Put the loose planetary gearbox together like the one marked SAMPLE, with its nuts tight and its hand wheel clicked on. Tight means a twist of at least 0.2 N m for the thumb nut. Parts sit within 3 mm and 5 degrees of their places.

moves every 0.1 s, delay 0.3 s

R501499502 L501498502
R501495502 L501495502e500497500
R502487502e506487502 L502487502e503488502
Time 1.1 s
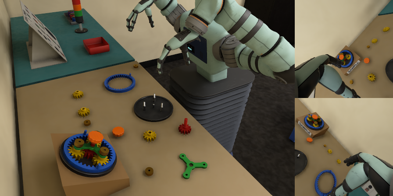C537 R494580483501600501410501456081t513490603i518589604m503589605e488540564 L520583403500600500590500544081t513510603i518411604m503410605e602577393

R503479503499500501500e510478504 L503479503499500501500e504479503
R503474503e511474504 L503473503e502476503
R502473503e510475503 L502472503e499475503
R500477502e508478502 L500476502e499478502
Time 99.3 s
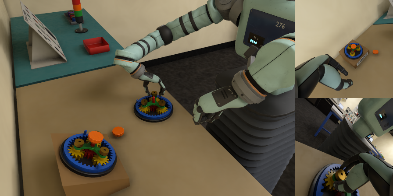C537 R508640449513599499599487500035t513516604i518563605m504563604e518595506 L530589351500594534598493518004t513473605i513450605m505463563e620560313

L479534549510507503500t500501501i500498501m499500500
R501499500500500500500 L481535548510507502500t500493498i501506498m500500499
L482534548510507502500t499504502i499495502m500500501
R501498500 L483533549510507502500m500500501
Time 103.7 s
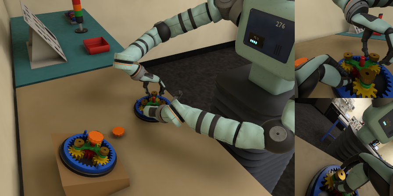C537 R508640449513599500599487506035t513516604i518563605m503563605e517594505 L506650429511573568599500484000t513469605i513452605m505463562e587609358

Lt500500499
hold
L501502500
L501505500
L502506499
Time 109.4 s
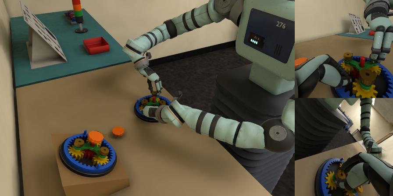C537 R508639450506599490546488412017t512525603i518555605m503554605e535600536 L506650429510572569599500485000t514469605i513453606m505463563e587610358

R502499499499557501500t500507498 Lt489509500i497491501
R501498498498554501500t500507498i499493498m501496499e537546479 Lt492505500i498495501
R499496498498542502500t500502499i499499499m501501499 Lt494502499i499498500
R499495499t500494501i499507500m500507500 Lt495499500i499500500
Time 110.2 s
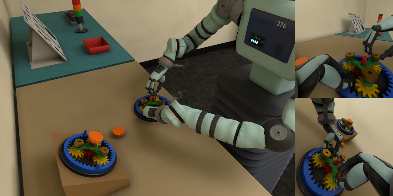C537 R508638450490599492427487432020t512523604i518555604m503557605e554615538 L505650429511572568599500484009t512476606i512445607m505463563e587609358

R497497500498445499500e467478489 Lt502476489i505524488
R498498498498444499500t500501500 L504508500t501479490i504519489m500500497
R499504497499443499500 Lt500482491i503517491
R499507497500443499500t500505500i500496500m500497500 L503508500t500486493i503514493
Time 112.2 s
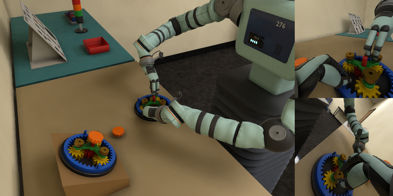C537 R507639451502599489514489402012t509528603i518552605m503552604e538599540 L505650429510572568599500484000t514468604i514453605m505464565e587610358

R501497497498541501500t503503500i499500500e528542473 Lt492507501i497494502m500500498
R500497497499527501500t502500500i500503500m500502500 Lt494505500i498496501m500500499
R500499497500513501500t503498500i501505500m500504500 Lt496503500i499498500m500500499
Rt504497500i501506500m500505500 Li499498500m500500499
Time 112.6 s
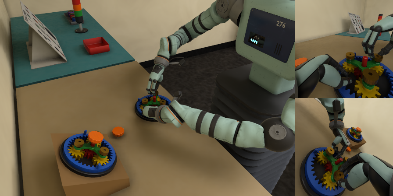C537 R508639451492599491436488424011t506527603i518550604m503551604e553613540 L505650429511573568599500484000t514470605i513451605m505464564e587610358

R500499498500501500500t504498500i500506500m500505500 L502509501t495502500
Rt506494501i500508501m500508501 Lt495501500
Rt509493501m500507501 Lt494501500
Rt510494501 Lt494500500i499498500
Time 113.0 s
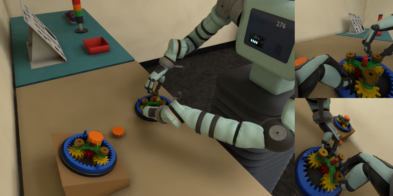C537 R508639451489599492420486442019t504523603i518555604m503554604e558620534 L505650429511572568599500485002t514471605i513451605m505464563e587610358

Rt509499500i499500500m500501500
R500499500t506501500m500499500 Lt494500500
Rt501502500i500499500
R499498501t497503500 Lt493500500i499500501
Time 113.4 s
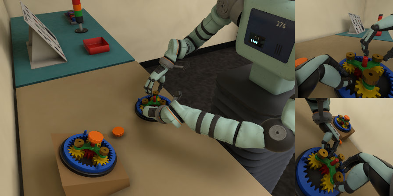C537 R508639450489599492420487442035t512515604i518562605m503562605e557620533 L505650429510572568599500485002t514471605i513451606m505464563e587610358

R500496501m500500501 L502505501t494503500i499498501
R500492500t496502500 L503500501t493503499
R500489500t497502500 L502495500
R500486500 L502492500t495503500i499498500
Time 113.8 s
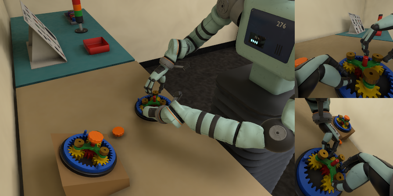C537 R508638450489599493420487442033t515516604i518561605m503561605e557620534 L505650429511572568599500485000t514470605i513451606m505464562e587610358

R501485499t500499500i500502500m500502500 L502490500t498502500i500500499
R501486499 L503489499t502500500i500501499
R501489499 L502491499t504499500
R501492499 L501495500t504499500
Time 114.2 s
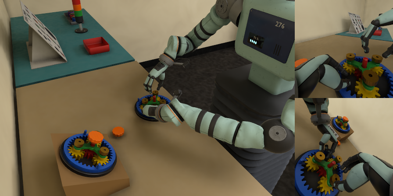C537 R507634451489599492420487442032t512517604i518561605m503561606e555619533 L505648429511573568599499485004t508472604i513449606m505464562e587609357

R501495499
L502498500
L502498500
hold
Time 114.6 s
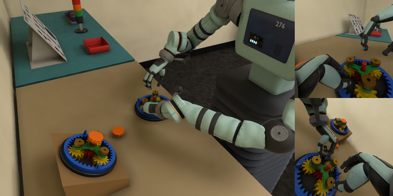C537 R507630450489599492420487442035t512516604i518563605m503563606e553619532 L506646429511573568599500485003t511472604i513450605m505464562e586608356

hold
L502499501500501500500t501498499i500502499
L502498502500502500500t502487496i502512496m500500498
L502498502500502500500t501498499i500502499m500499500
L503498502499502500500t501488496i502511496m500500499
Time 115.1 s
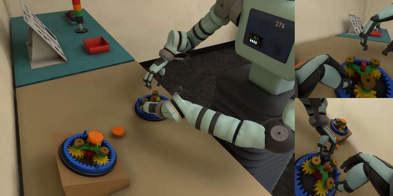C537 R507630450489599492420487442035t512516604i518563605m503563606e553619532 L506645429511573568599499485003t512472604i513450605m505464562e586608356

L503497502t503479490i504519489m500500497
Lt504474486i506524485m500500497
Lt500505502i499494502m500500502
L501498499t501497499i500502499m500500502
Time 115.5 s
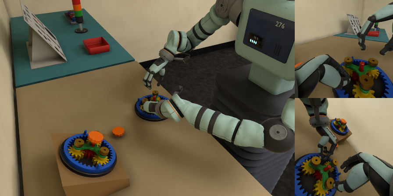C537 R507630450489599492420487442035t512516604i518563605m503563606e553619532 L506645430513573567598499482000t513466602i514456603m505463562e586607356

Lt501506502i499495502m500500503
Lm500500501
hold
L502500500501500501500t500502501
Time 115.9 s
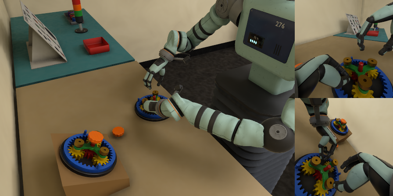C537 R507630450489599492420487442035t512516604i518563605m503563606e553619532 L506645431513573567598499481000t512465603i514455603m505463561e586607356

L502502500
L502504500
L502505500
L501505499
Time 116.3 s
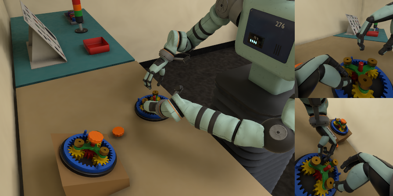C537 R507630450489599492420487442035t512516604i518563605m503563606e553619532 L507645431513573567598500481000t513470604i513452605m505463562e586608356

L501504499
L502504500
L502504500
L502503500
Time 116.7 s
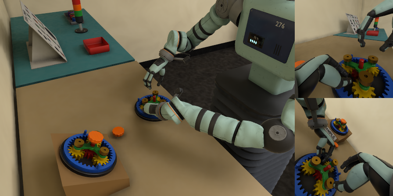C537 R507630450489599492420487442035t512516604i518563605m503563606e553619532 L507648430513573567598500481000t513470605i513452605m505463562e586609357

L501503500
L501504500
L502498500
hold
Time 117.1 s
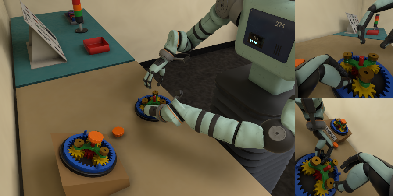C537 R507630450489599492420487442035t512516604i518563605m503563606e553619532 L507650430513573567598500481000t514470605i513452605m505463562e587610358

Lt498500500
L501498500
hold
hold
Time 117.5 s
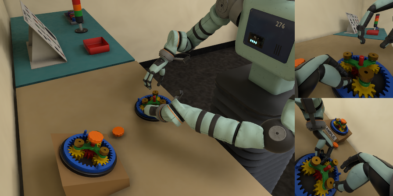C537 R507630450489599492420487442035t512516604i518563605m503563606e553619532 L507650431513573567598500481000t513470605i513452605m505463562e587610358

L501500500
L501503500
L501505500
L501506500t497500500
L501507500
Li500499501
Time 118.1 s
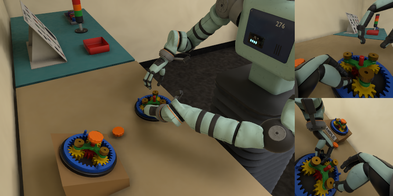C537 R507630450489599492420487442035t512516604i518563605m503563606e553619532 L507650430513573567598500481000t514469605i513452605m505463562e587610358

L502508501t495500500
Li499499501
L502508501t494500500i499498501
Lt493500499
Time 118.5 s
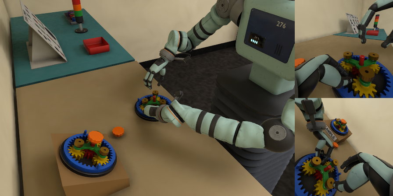C537 R507630450489599493420487442035t512516604i518563605m503563606e553619532 L507650430512572568598501481000t515470605i514453605m505463562e587610359

L502508501
R500499500500498500500 L502509501t492500499i498496500
R500499501500494500500
R500499501500483500500 Lt492499499
R500500501500468500500 Lt491499499i498496501
R499500501500456499500e483465525 Lt496497499i500502500
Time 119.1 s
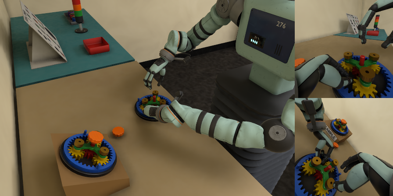C537 R508630450489599492421487440035t512516604i518563605m503563606e552617534 L507650430512572568598501482000t515470604i514453605m505463562e587610359

R498499501500450499500 Lt499490497i502509497m500500497
R498497501499447499500e473472502 Lt500483493i503515493
R498497501499446499500 Lm500500497
R499497500499446499500e468490475 Lt498505502i499495502m501500502
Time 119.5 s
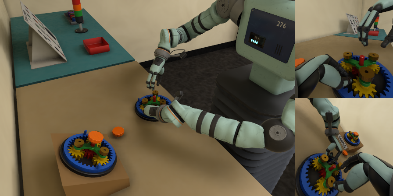C537 R508630450494599489462488408035t512516604i518563605m503563606e545604543 L507650430512572568598501482000t515470604i514453605m505463562e587610359

R500497499499445499500 Lm501500502
R501498499500445499500 L503509501t497506502m501500503
R501498500500445500500 L503509500i499496501
R501498499500446500500 Lt496506501i498496501m501500503
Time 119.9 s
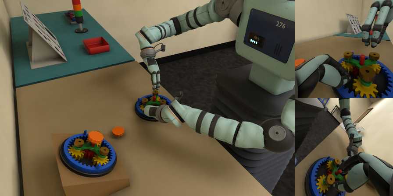C537 R508630450503599488531487406035t512516604i518563605m503563606e535599537 L506651430511573567598502482000t515464603i516456604m504463560e587610359

R501499499501448500500 Lt495507502i498495502
R500504499501455500500 Lt495508502m500499502
R499513499501466500500 Lt495508502i498494502
R500516499501478500500e494495479 L503509500t494508502
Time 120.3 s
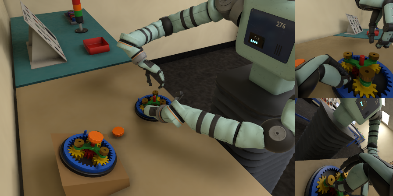C537 R509630451512599494594486469035t512516604i518563605m503563606e518590515 L506650430511573567598502482000t515466603i514455604m505464562e587610359

R501512499501489501500e497496489 Li497493501m500499500
R500510500500496501500e499500494
R500512500500499500500e501504496 Lt493508501i497493501
R500510500e501504497 Li498493501
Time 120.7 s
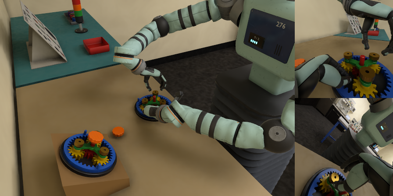C537 R509635450514599501598486511035t512516604i518563605m503563606e515588507 L506650430512573568598502482000t515468604i514455605m505464563e587610359

Lt493509501i498492501
Lt492509502
Lt492510502
Li497492502
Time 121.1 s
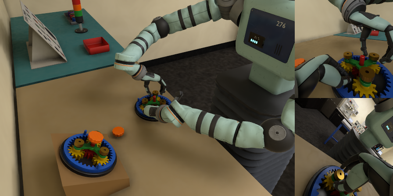C537 R509640450514599501598486514035t512516604i518563605m503563606e515589505 L506650430512572568598501482000t515467604i514453605m505463563e587610359

Lt491511501m500500499
Lt490512501
R499500500 Lm500501499
R498500500 Lt489512502i497491503
hold
Li497490503
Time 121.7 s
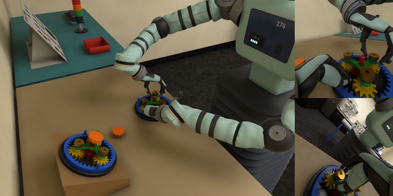C537 R509640450513599501598487514035t512516604i518563605m503563606e515589505 L506650430512572568598501482000t515468604i514453604m505463562e587610359

L503509501t488512501i497489502
Li497488502
R501498502 Lt488513501
R502496503500499500500 Lt487513501i497488502
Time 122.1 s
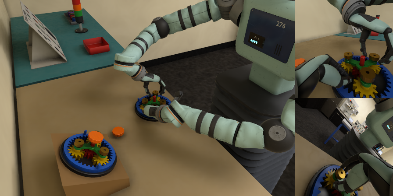C537 R509640450513599501598487514035t512516604i518563605m503563606e515589505 L506650430512572568598501482000t515468605i514454605m505464562e587610359

Li497487502
Rt500503500i500497500m500497500 Lt487514500m500500501
R500499500t500509500i500492500m500491500 Lt487514500
R500498500t500502500i500498500m500499500 Lt486514500
R500499500t501506499i500496499m500498499 Li497488502
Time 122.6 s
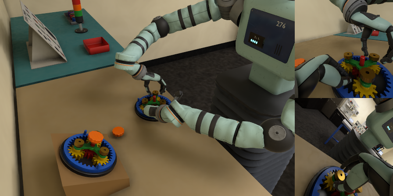C537 R509639451513599501598487515035t512516604i518563605m503563606e515588506 L506650430512572568598501482000t514468604i513452606m505464562e587610359

R501500500500502501500t501510498i499495499m500498499
R501500501500510501500t501514496i499492498m500495498 Lm500499500
R501499501500520500500t501513497 Lt486513501i497487502
R502499502500534499500t502513497i500494499m500497500 Lm500499499
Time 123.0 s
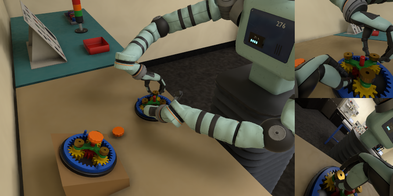C537 R509639451513599502598487515026t513520604i518559605m503559605e515588506 L506650430512572568598501482000t514470604i513452605m505464563e587610359

R502499502500547500500 Lt485513501
R501499502499552500500 Li497488501
R501500501499553500500t503514496i500493498m501497499 L503509500t485512500i497489501m500501500
R502500501499553500500m501496499 L503509500
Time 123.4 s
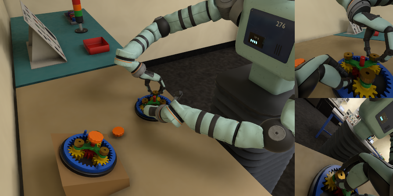C537 R509639451512599497596487475020t511522604i518555605m503555604e520592518 L506650430512572568598501482001t514470604i513451606m505463562e587610359

R502499501499552500500t504514497 Li497493501
R501499501499552500500e532502537 Li498494501
R502500501499551500500 Li498495501
R502500501499546500500t504512497i499491498m500494498e526505521 Li498496501
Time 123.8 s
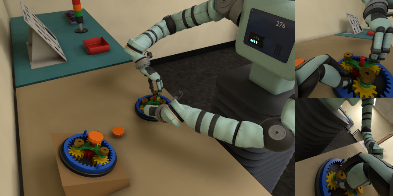C537 R509639451507599490557488419019t511523604i518555605m504555605e530595534 L506650431512572568598501482002t513470604i513447606m505463562e587610359

R502499500499541500500 Li498497501
R502499499499541501500i499490497m500493497e528531499
R502499499499542501500t501505498i499494498m500495498 Lt490507500i499500500
R500499499499536501500t499500500i500499500m500499500 Lt493504500i500502500
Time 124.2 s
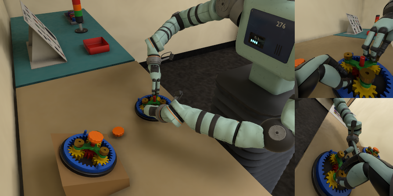C537 R509640452498599488486488402015t513528604i519555605m504555605e542596546 L506650431512572568598501482003t512471605i513447606m505463562e587610359

R499499499500491500500t499497501i500504501m501503501e494491503 L500500501500500500500t498497500i500505499
Rt499495501i500507501m501505501 Lt498495500i500505499
Rt499494500i500507500m500505500 Lt500495499i501504499
Rt499494500i500507500m500505500 Lt500494498
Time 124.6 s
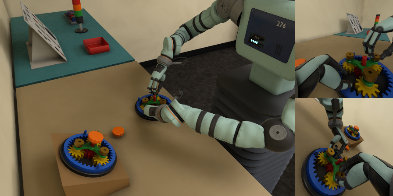C537 R510639452492599490437487423014t514527603i518552605m503555605e550606545 L507650430513573568598500481008t510476605i513447607m505464562e586609358

Rt499494500m500505500 Lt499495498
Rt500495500 Lt499495499
Rt500499500i500499500m500500499 Lt499496499
hold
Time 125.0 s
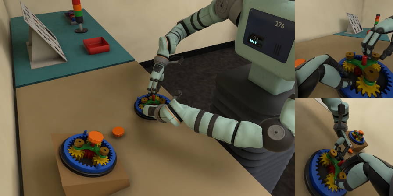C537 R509639452493599489450488414028t513520604i518561605m503561606e549604546 L506650430513572568598500481002t512472605i514452606m505464562e586609358

R501498500m500498500
R502497500 Lt500499500
R502495500 L502498499t500502500i500498500
R501491500 L502495499
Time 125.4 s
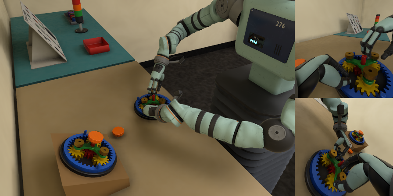C537 R509639452493599489450488414031t513518604i518561605m504562605e549604546 L506650430513572568598500482000t512468604i514452606m505464562e587609358

R501488499t500499500 L501493500t499504500
R502487499 L501491500
R502486499t500497500i500502500m500502500 L501491500t500502501
R501487499 L502492500
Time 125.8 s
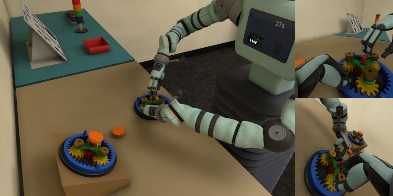C537 R509637453493599489450487414030t513518604i518561605m504561605e549603546 L506649430513572568598500482000t513469604i514451606m505464562e587609358

R501489500m500502500 L502493500t501500500
R501492500 L502495499
R501495499 L501496499
R501497499 L501498500
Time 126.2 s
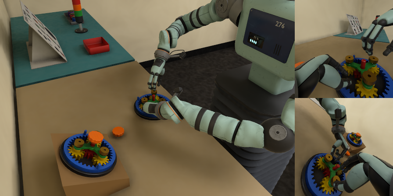C537 R509632452493599489450488414034t513516604i518562605m504562605e546600547 L506646430513572568598500482003t512472605i514450606m505464562e586608357

hold
hold
hold
hold
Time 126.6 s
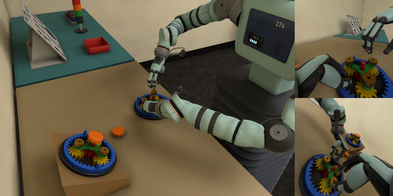C537 R509630452493599489450488414035t513515604i518563605m504563605e545599547 L506645430513572568598500481002t513471604i514450606m505464562e586608356

hold
R503498499
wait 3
L501498501500499500500t500499500i500503499
L501498504500498500500t501492498i501509497m500500499
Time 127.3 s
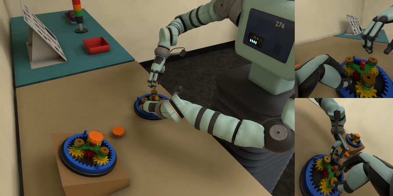C537 R509630452493599489450488414035t513515604i518563605m504563605e545599547 L506645430513572568598500481002t513472604i514450606m505464562e586608356

L502498505499497500500t500498499i500503499m500500501
L502498505499497500500t501492497i501508497m500500499
Lt501487495i502512495m500500497
Lt502483493i503516492m500500497
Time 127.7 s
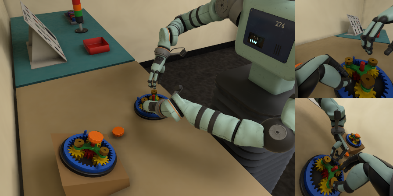C537 R509630452493599489450488414035t513515604i518563605m504563605e545599547 L506645432511573568599500484000t513467603i514456604m505464562e586608357

Lm500500497
Lt500505502i499494502m500500502
Lm500500503
hold
L502499500
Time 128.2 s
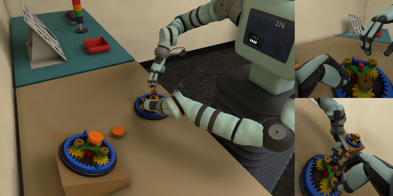C537 R509630452493599489450488414035t513515604i518563605m504563605e545599547 L506645432510573568599500486000t513465602i515458603m505463559e586608357

L502500500
L503501500
L503502500
L502503500
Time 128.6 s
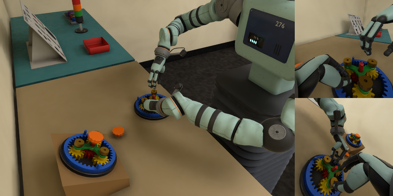C537 R509630452493599489450488414035t513515604i518563605m504563605e545599547 L506645432510573568599500486000t513470604i514452605m505464562e586608357

L501504500
L501504500
L501504500
L501504500
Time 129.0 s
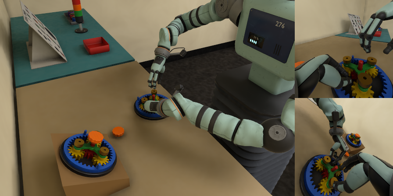C537 R509630452493599489450488414035t513515604i518563605m504563605e545599547 L506647432510573568599500486000t513470604i514452605m505463562e587609358

L501504499
L501504499
L501504499
L502498500t499500500
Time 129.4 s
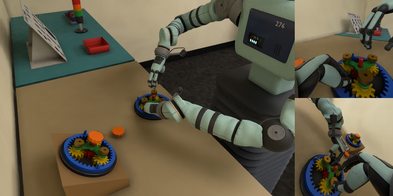C537 R509630452493599489450488414035t513515604i518563605m504563605e545599547 L506649433510573568599500486000t513470604i514452605m505463562e587610359

Lt498500500
hold
hold
hold
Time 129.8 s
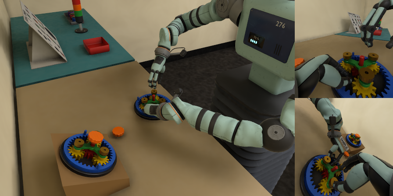C537 R510630452493599489450488414035t513515604i518563605m504563605e545599547 L506650432510573568599500486000t514470604i514452605m505463562e587610359

hold
L501499499
L501502499
L501504499t498499500
L502506500
L502507500t497499500
